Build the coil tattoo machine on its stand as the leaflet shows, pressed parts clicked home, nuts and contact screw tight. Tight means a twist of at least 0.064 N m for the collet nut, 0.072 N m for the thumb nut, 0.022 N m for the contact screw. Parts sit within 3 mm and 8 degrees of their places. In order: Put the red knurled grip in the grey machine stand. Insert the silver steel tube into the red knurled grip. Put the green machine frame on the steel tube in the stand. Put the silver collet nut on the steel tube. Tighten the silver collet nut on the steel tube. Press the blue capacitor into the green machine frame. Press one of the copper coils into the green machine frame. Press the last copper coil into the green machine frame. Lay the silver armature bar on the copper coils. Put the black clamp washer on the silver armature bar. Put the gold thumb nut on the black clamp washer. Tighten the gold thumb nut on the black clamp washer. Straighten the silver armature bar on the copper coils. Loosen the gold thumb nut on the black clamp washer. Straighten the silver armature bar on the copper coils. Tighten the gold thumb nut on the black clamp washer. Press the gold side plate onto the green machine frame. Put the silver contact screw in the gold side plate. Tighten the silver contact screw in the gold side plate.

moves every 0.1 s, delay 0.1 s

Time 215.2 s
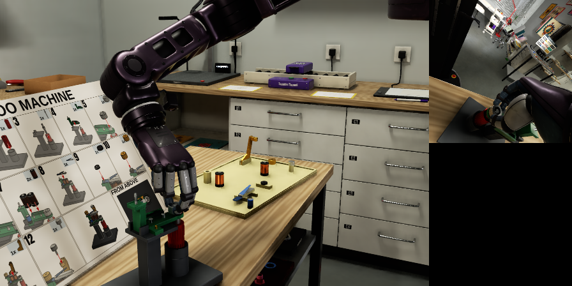C515 R487570410500600499558500419014t512525604i520552605m504551604r492534552l483533547e511503476

R501500500500549501500i498491497r500500498l500500498
R501500499500548501500
R502500498499545500500t502517494r500500498l500501498e509503523
R503500498499544500500e520523518
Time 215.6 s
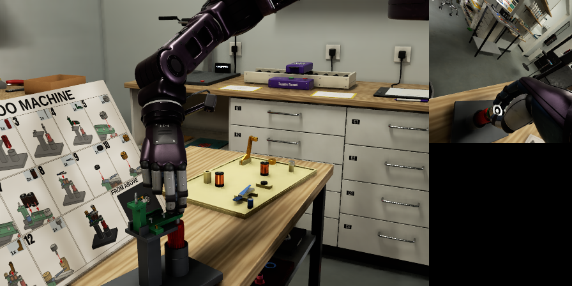C515 R487570410499600501496501400014t512525604i520551605m505552605r492534550l482533545e514501488

R502500498499546500500t503516495r499501498l500501498e527536511
R500500499500549500500
R500500498500551501500
R500500498500542501500
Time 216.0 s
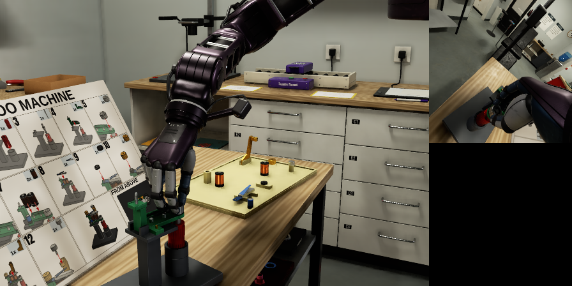C515 R487570409500600500437500423014t512525604i520551605m505551605r491535548l482534543e524515489

R499500499500523501500t502515496i499493498m500494498r500501499l500501499
Rt502514496
hold
Rt502513496r500501500
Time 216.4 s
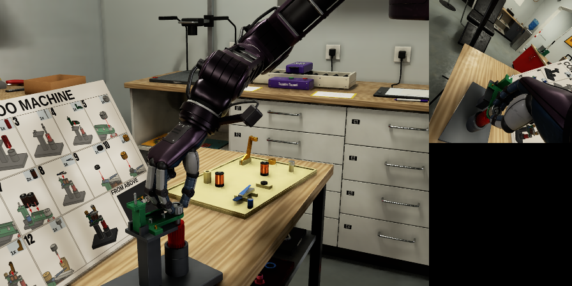C515 R487570409499600499417499444014t512525604i520551605m505551605r491535547l482535542e527519487

R501500499t502511497i498494498m500495498
R501500499501501500500t502508498i499495499m500496499
R501500499501503500500t501503499i500498499m500498499
R501499499t500499500i501501500m500501500r500499500
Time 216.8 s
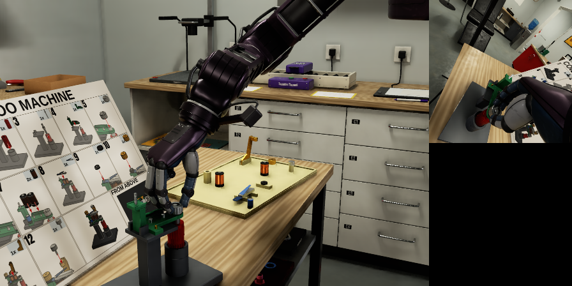C515 R486570409499600500417499445014t513525604i520552605m505552605r492536547l482535542e527519487

R502497499500482500500t500497500i500503500m500503500
R502496499500458500500t500496500i500505500m500505500
R501496500500448500500t500490500i499511500m500512500r500499503l500499501
R500497500500450499500t500493500l500498504
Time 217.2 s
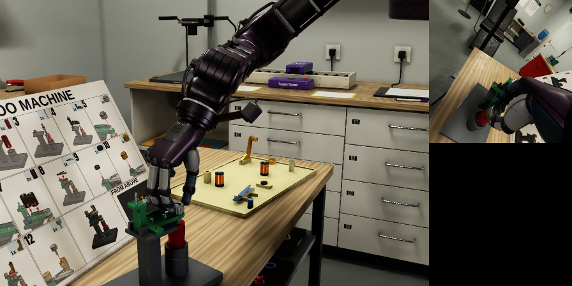C515 R487569409499600501440500420022t512521604i521556605m505556605r492535547l482535542e521511491

R499498500500453499500m500506500r500499506l500499503
R498499499499456500500i500502500l501499505
R499498498499456500500
R501500498499452499500r500500502l500500502
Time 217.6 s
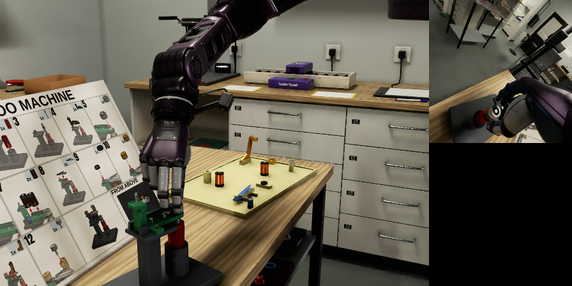C515 R487569410499600500501500400036t512515604i520564605m505564605r492534553l482534547e514502486

R502503499500446499500r500500502l500500501
R502504498499451499500t500511500i500489500m500489500r500500502l500499502
R501501498499472500500t500504500i500498500m500498500r500500501
R501500499500490500500i500497500m500497500
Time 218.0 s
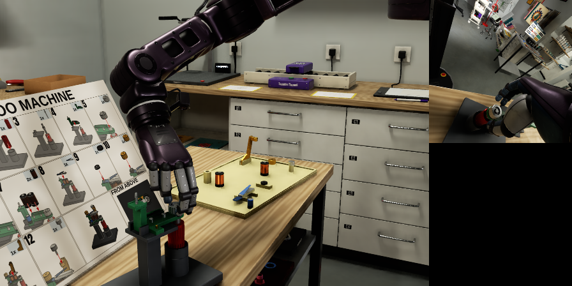C515 R487570410501600499562498421027t512519605i520559606m505559606r492534555l482533549e511503472

Rt500504500i500494500m500495500
Rt500504500i500495500m500495500
Ri500494500m500495500
Rt500501500
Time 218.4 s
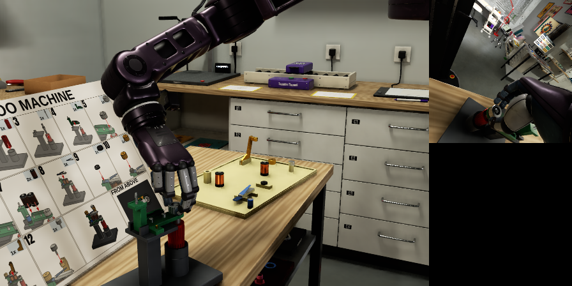C515 R487570410501600499565499424019t512523605i520554606m505555605r492534555l482532550e511503472

Rt501508498i499495499m500496498r500500499l500501499
Rt502515495i499492497m500493497r500500497l501500498
Rt502516495m500493497
R501500499500509501500t501516495i499491497m500493497l501500498
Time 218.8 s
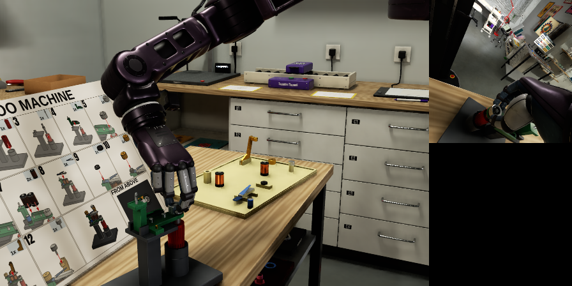C515 R487570410501600499565499424014t513525604i520552605m505552605r492534553l483533548e511503472

R501500499501527501500r500500498l501500498e504499525
R501499499501542500500t501512496i498493498m499494498r500500498e506497537
R501499500500548500500t502513496r500500498l500500498
R501499500499548500500t503515496i498493498m499493498r500500498l500500498
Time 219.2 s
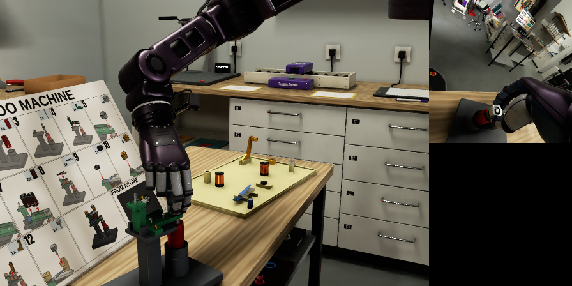C515 R487570410500600501521501402014t512525604i520552605m505552605r492534551l483533546e513502483

R502499499499546500500t503517494i498491497m500492497r500500498e513507525
R502499498499546500500t503518494r500500498l500500498e522524517
R502500498500547501500t503516495r500501498e527535509
R500500499500549501500t503515495l500501499
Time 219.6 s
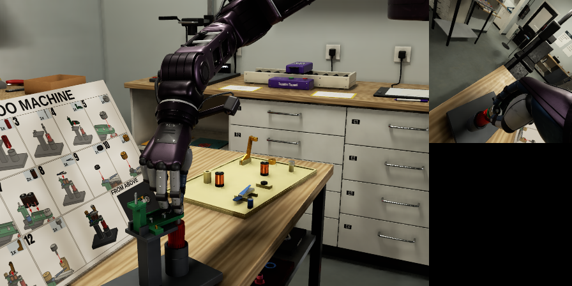C515 R487570409500600500458500409014t512526604i520552605m505552605r492534549l482533544e520509491

R500500499500550501500i499492497m500493497
R500499499500545501500t503514496i499493498r499501499
R499499499500527501500t502513496m500494498l500501499
R500500499501511501500
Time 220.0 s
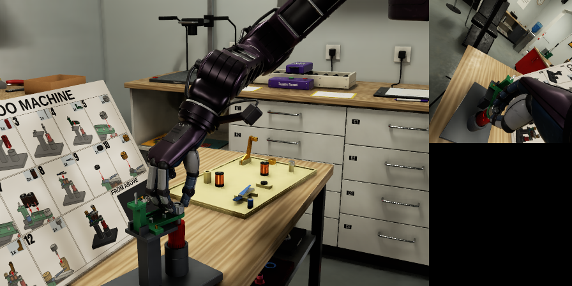C515 R487569409499600499415499447014t512525604i520552605m506552605r491535548l482534543e528521487

Rt502510497i499494498m499496498r500501499
Rt502507498i499495498m499497498l500501500
Rt502506499i499496499m500497499
R501500500500502500500t501503500i499498500m500499500
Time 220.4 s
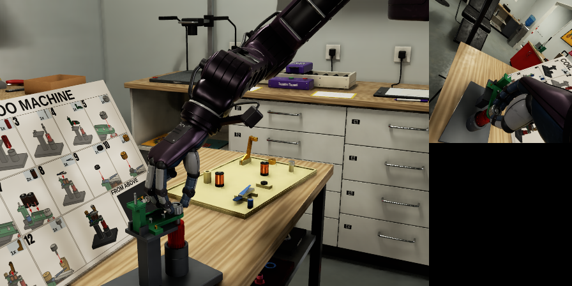C515 R487570409499600500414499448015t512525604i520552605m505552605r491536547l482535543e529522486

R501499500500504500500t499500500i500501500m501500500r500499500l500499500
R501498499500488500500t500498500i500502500m500502500
R502496499501463500500t500496500i500504500m500504500
R501496500501449500500t500490500i500511500m500511500r500500502l500500501
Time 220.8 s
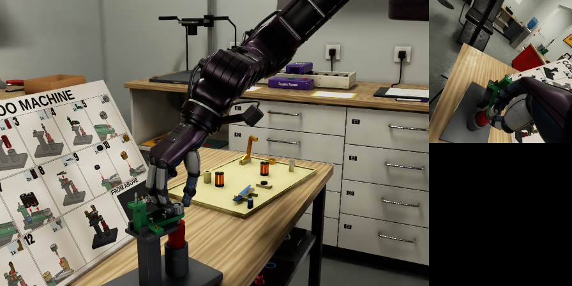C515 R487569409499600500427500432020t512522605i520555606m505555605r492535547l481534543e526518489

R500498500500448499500m500511500r500499503l501499504
R499499499499450499500t500495500i500507500m500507500r500499506
R498498499499452500500i500502500m500502500
R499498499500453500500t501500500
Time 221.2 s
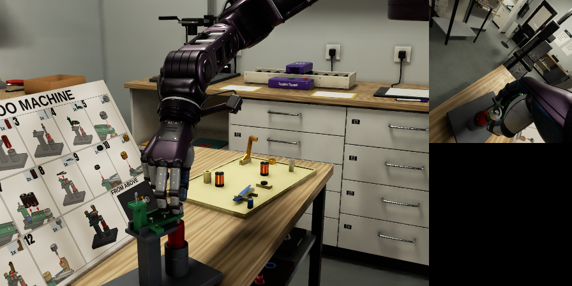C515 R487569410499600500488500401037t512515605i520564606m505564605r492534552l482533547e516505489

R499501499500450499500r500500502l500500501
R500504498499446499500t501504500i500497500m500498500r500500503l500500503
R501503497498458499500t500509500i500490500m500490500
R501501498499479500500t500507499i499496499m500497499r500500501
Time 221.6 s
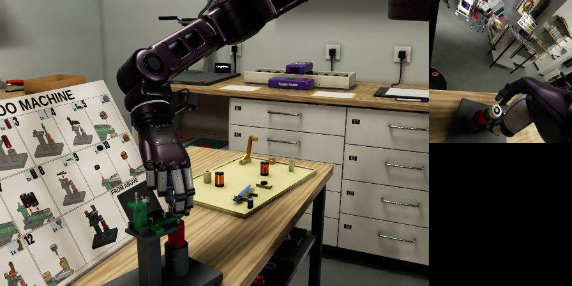C515 R487570410500600499552499415030t513518605i520561606m505561605r492534555l482533549e512505476

R501500500t500505500i500493500m500495500
Rt500499500i500495500m500495500
Ri500496500m500496500
Ri500497500m500495500
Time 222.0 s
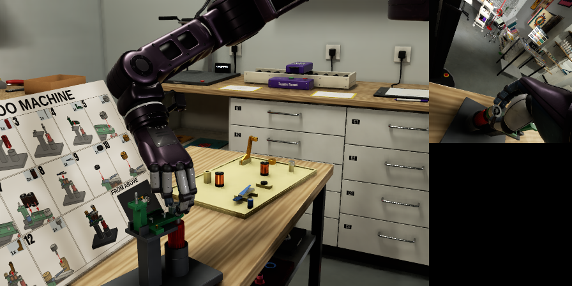C515 R487570410500600499556499417021t513521605i520554606m505555605r492534555l482533550e512504475

Rt500508498i499496499m500498499
Rt501516496i499493498m500495498r500500498l500500498
Rt502520494i499491497m499494497
R501499499500501500500t501515496r500500497l501500498
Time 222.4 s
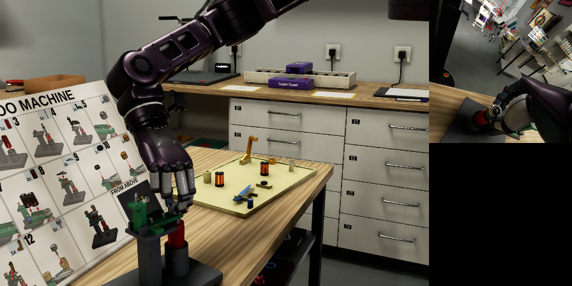C515 R487570410500600499556499417015t513525604i520552605m505552604r492534554l482533548e512504475

R501500499500514500500l501500498
R501500499501533500500t501511497m500496499r500500498e506498528
R501500500501544501500r500500498l500500498e507495534
R502500500500548501500t503512497r500500498l500500498e508496531
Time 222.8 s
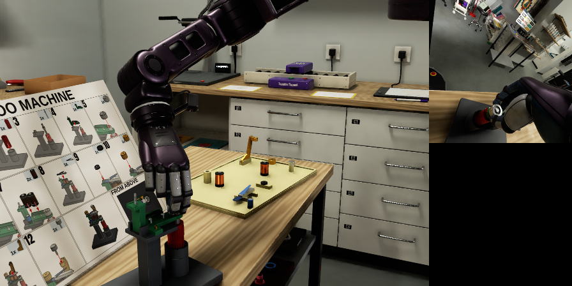C515 R487570410499600500522501402014t511525604i521552605m505552604r492533551l483533546e514504483

R503500499499548500500t503514496i498491497m500495498r500500498e516511526
R503500498499548500500t504516495i497490497m500494497r500500498l500500498e524527518
R502500498500550500500t504517494m500493497r500501498e528535509
R500500499500550501500i498490496l500501499e528536499
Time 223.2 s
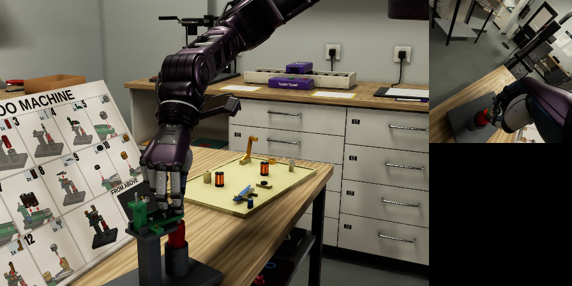C515 R487570410500600500456500410014t512525604i520552605m505552604r492534549l482533544e522512490

R500499499500538501500m500494498r500501499l500501499
R500499500500520501500r500501499
hold
Rt502511497i498492497m500496498l500501499
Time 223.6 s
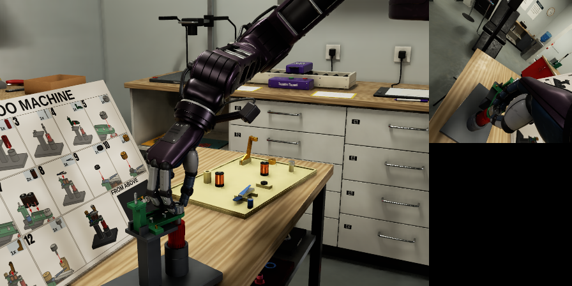C515 R487570409499600500428499430013t512526604i520552605m505552604r492535548l482534543e527519489

R500500499r499501499
Rt503510497
Rt502509498i499493498m500497499
R501499499500503501500t501504499i500498499m500499499r501500500
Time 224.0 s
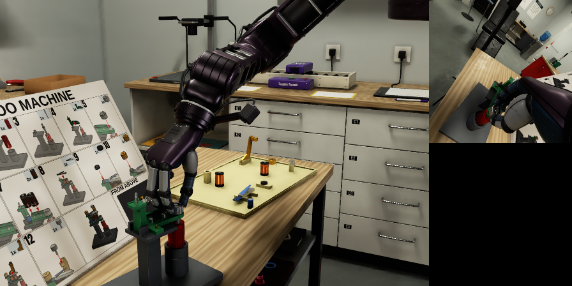C515 R487570410499600500428500430014t512525604i520552605m505552604r491536547l482535542e527519489

R500499499t500499500i500501500m500501500
R501497498500483500500t500498500i500503500m500503500
R502495498501459499500t500496500i500505500m500505500
R501497499501449499500t500491500i500511500m500511501r500498502l500499503
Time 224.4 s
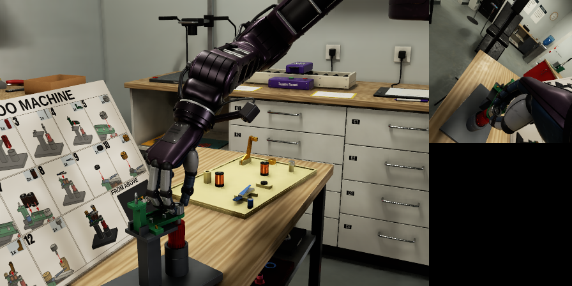C515 R487569409499600501446500416020t512522604i520555605m505555604r492536547l482535542e524514490

R499501500500450499500i500509500r499498505
R499502499499461500500t501506500i499496500m500497501r499499508l500498507e481478490
R500501499498478500500t501507500i499494500m500496501e490489493
R501500499499493500500i500493500m500493500
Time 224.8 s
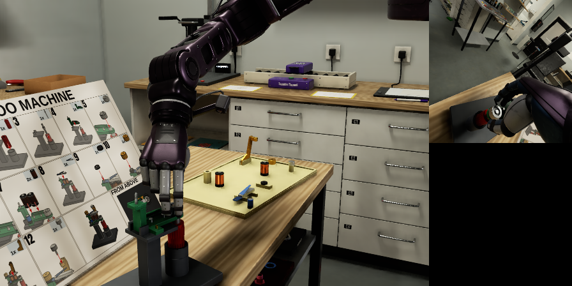C515 R487570410499600499497499400023t513522604i520557605m505558606r491534554l482533549e516504488

Ri500495500m500494500
R501499499t500503499i500499500m500498499
Rt501510497i499497499m500497498r500500498l501500499
Rt501518495i499493498m500493497l501500498
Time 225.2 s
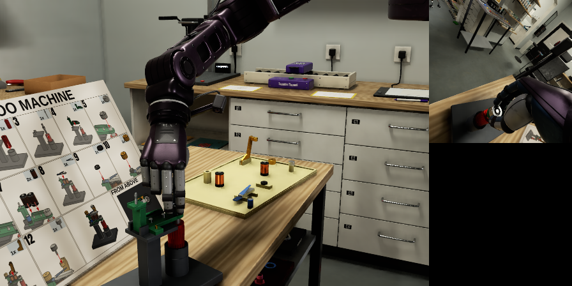C515 R487570410499600499498499400017t513524604i520554605m505554605r491534555l482533550e515504488

Rt501518494i499492497m500492496r500500497
R501500499500509500500m500492497l501500498e506507504
R501500499500528500500i499491498m500491497r500500498l500500498e519523509
R501500499500544500500t501517494m500492497r500500498e528533510
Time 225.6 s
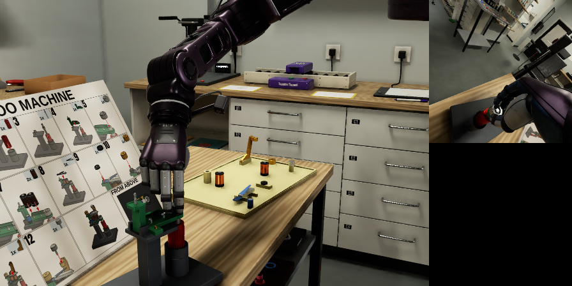C515 R487570410500600500482500402014t513526604i520553605m505553604r491534552l483533547e519508489

R501500499500551501500r500500498l500500498
R500500499500545501500i498492497r500500498
R499499499500526501500
Rt504517494r500501498l500501498
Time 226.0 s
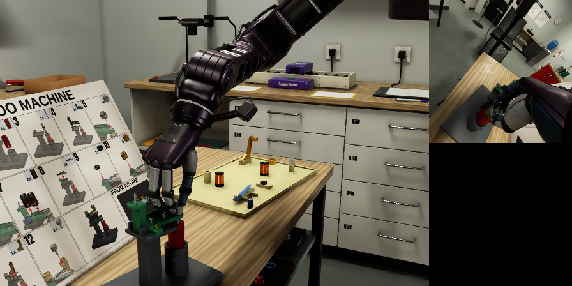C515 R487569409499600500432499427014t511526604i520552605m505553605r492534550l482533545e528519489

hold
hold
R501500499500503500500t503514496i499494498m500494498r500500499
R501499499500501500500t501505499i500497499m500497499
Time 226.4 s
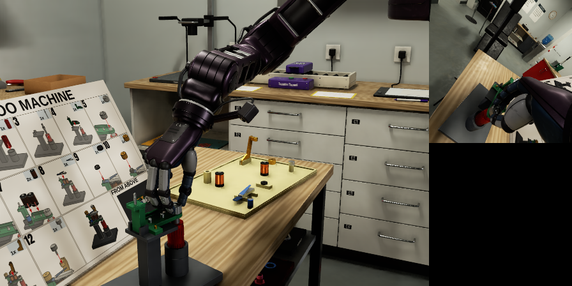C515 R487570410499600500430499428014t513526604i520553605m505553605r492535548l482534544e528520489

R502497499501481500500t499499500i500501500m500501500r500500501l500500501
R502496499501458500500t499497500i500503500m500503500r500500501
R500498500500448500500t499495500i500505500m500505500
R499501500500449499500t500493500i500507500m500507500r500499504l500499503
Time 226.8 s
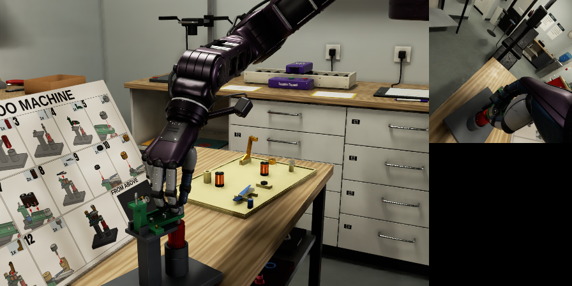C515 R487569410499600501469500405020t512523604i520556605m505556605r492534549l482534544e521511490

R499502499499462500500t501504500i500499500m500499500r500499506l500499505e482482487
R500500498499481500500t502513498i499493499m500493499r500500504l501499504
Rt500505500i500496500m500496500r500500503l501500503
Rt500498500i500496500m500496500
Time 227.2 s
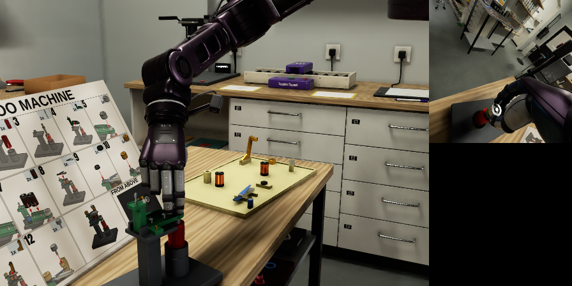C515 R487570410499600500502500400017t513526604i520555605m505554605r492534554l482533549e516506487

Rt500504499i500498500m500499500
R501500499t501513496i499495498m500496498r500500498l500500498
Rt502521493i499494498m500494497
Rt502518494i499493497
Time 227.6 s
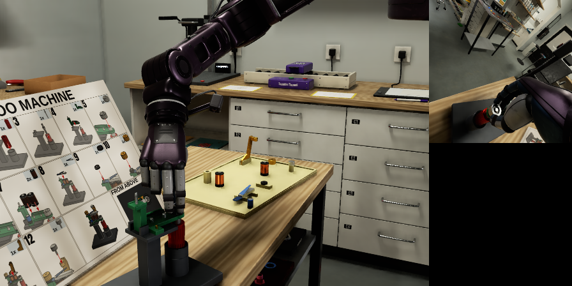C515 R487570410499600500502500400014t512527604i520555605m505553604r492534554l482533548e516506487

R501500498500512500500i499491497m500493497r500500498l500500498e505505505
R501500498500531500500r500500498e514514511
R502500498500544500500r500500498l501500498e521523511
R502500498500550500500t503516495m499494498r500500498l500501498e526530504
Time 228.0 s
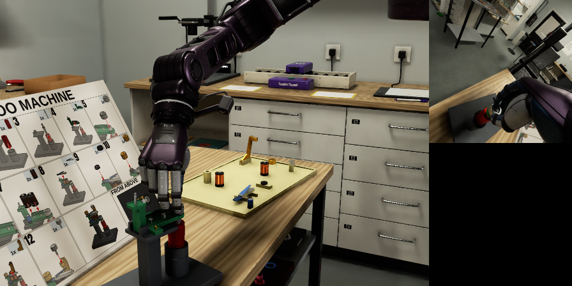C515 R487570410500600500467500405014t512527604i520554605m506553604r492533551l482533546e521511490

R501499499499542501500e523527498
R500499499499524501500t505516494r500500498l500500498
hold
Ri498491498r500501498l500501498
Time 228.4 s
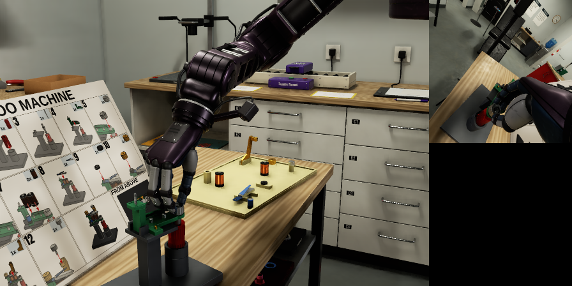C515 R487569410499600499435499424013t510528604i521554604m505552604r492533549l482534544e527518490

hold
Rt505512496i498493498m500496498l500501500
R500500498501503500500t502504499i499498499m500499500r500499501l500499501
R500499498501502500500t500499500i500501499m500501500r500499501
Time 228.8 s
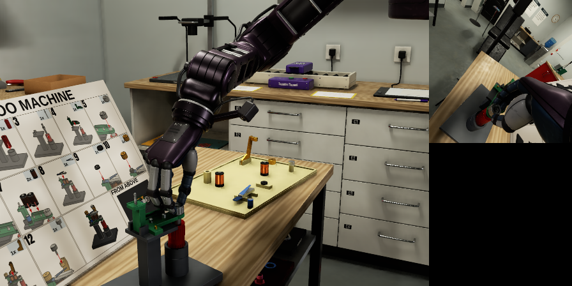C515 R487570410499600500434499425014t510527604i520554605m505552604r492534548l482534543e527518489

R501497498501481500500t500497500i500504500m500503500
R502496499501458500500t500496500i501505500m500505500
R501499500500448500500t502490500i500509500m500510500r500500502l500500502
R499503500499449499500t502493501i500503501m501507501r500500505l501499504
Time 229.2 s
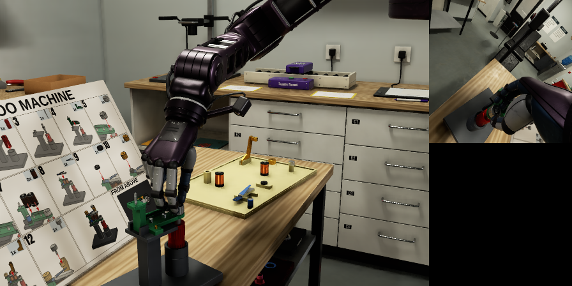C515 R488569410499600501472501404024t510522604i521560605m505558604r492533549l482534544e520509490

R499502498499462499500t502504501i499497501m501497501r500501506l500499506
R500500497499480500500t501506501i499490501m501491501
Rt501507500i499494500m500495500
Rt501502500i500496500m500498500
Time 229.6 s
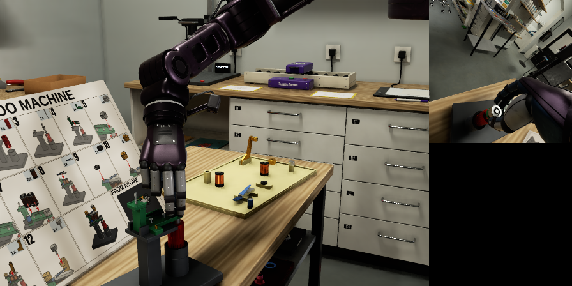C515 R487570409499600499507500400019t512523605i520555606m506554605r492534555l482532550e516506486

Rt501506498i500499499m499499499l501500499
R501500499t501513496i499495498m499495498r500500498l501500498
Rt502519493i499492497m499492497
Ri499491497m500493497r500500498l501500498
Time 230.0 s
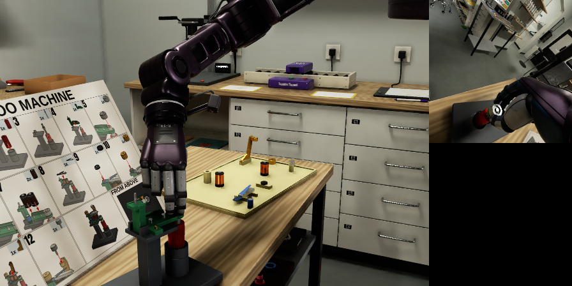C515 R487570410499600500506500400015t513526604i520554605m505553604r492534554l483533549e516506486

R501500499500512500500t502517494i499490497m500493497r500500498l501500498
R502500499500531500500t501511497i499493498m500496499r500500498e514513513
R502500499500544500500r499500498l500500498e522523514
R502499499500550501500t503512497i498493498r499500498l500500498e526530507
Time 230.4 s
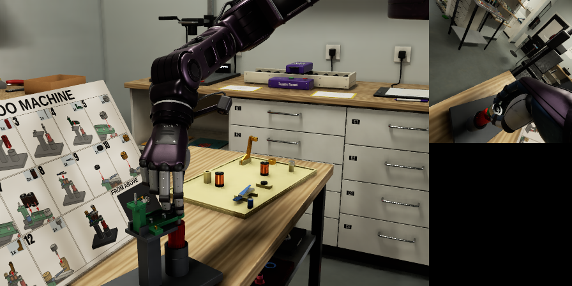C515 R487570409500600500472500404014t510527604i521553605m505553605r492534552l483533547e521511490

R500499500500542501500t504514496i498493498m500494497r500500498l500500498
R499499500499524501500t506516495i498493498m500492496r500500498
Ri498492498m500491496r500501498l500501498
Rt508517494r500501498
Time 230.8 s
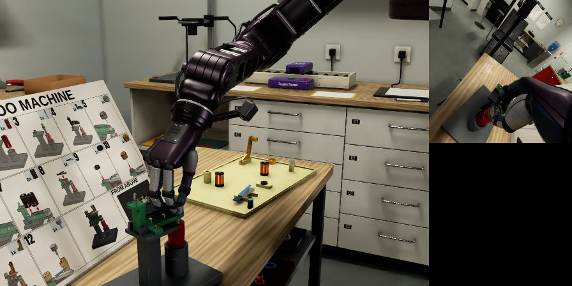C515 R487570409499600499438499421013t509527604i520552605m505554605r492534549l483533544e527518490

Ri498492497
Rt508516494
R500500498501502500500t504508498i499496499m500496499
R500500498501505500500t500499500i500500501m500501500r500500501
